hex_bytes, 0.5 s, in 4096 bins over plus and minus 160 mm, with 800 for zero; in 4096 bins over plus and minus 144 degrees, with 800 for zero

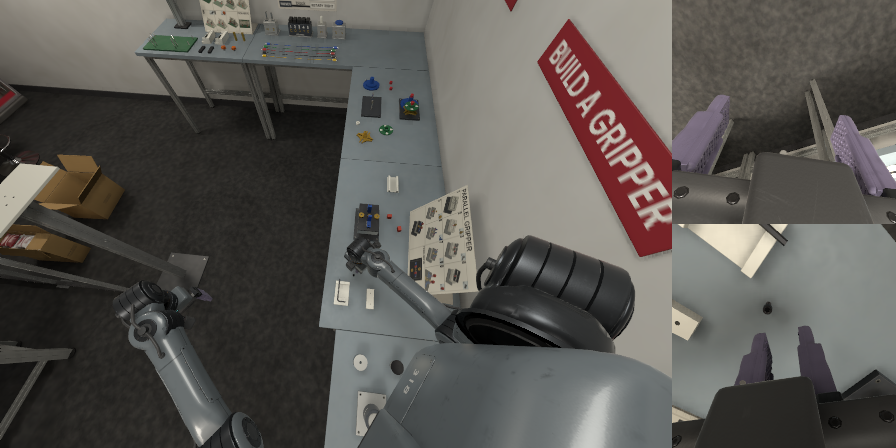R 82 923 266, 1 100 0, -68 0 74, 27. L -440 734 74, 0 100 0, 64 0 77, 94. Base. Camera 1851, 0 89 45, 100 0 0

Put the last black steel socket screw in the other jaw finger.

8F276F8AD801802765B7A800800800800800800000800800800
